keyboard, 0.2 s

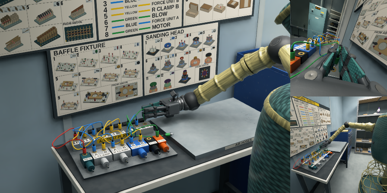R -8 826 1683, -91 2 -42, -42 0 91, 12. Base. Camera 931, -1 41 91, 100 2 0

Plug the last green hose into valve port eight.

> f7 x12
